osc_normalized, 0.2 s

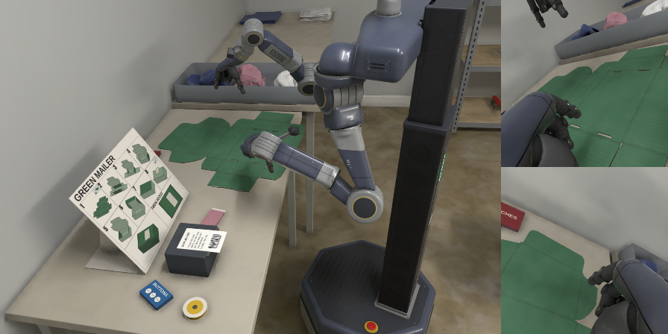R 571 7 232, 0 0 -100, 100 0 0, 72, tips 15 -12 123, 15 105 124, 6 43 75, -10 40 66, -22 39 60. L 354 161 83, 13 -39 -91, -83 47 -31, 72, tips 15 12 123, 15 -105 124, 6 -44 75, -10 -40 67, -22 -39 60. Base. Camera -253 1123 812, 47 -69 -56, -85 -52 -8

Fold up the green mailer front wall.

[0.000, 0.000, 0.000, 0.000, 0.000, 0.000, -0.50, 0.000, 0.000, 0.000, 0.000, 0.000, 0.000, 0.000, 0.000, 0.000, 0.000, 0.000, 0.000, 0.000, 0.000, 0.000, 0.006, -0.217, 0.015, -0.126, 0.030, -0.061, -0.49, 0.000, 0.000, 0.000, 0.000, 0.000, 0.000, 0.000, 0.000, 0.000, 0.000, 0.000, 0.000, 0.000, 0.000, 0.000, 0.000, 0.000, 0.000]
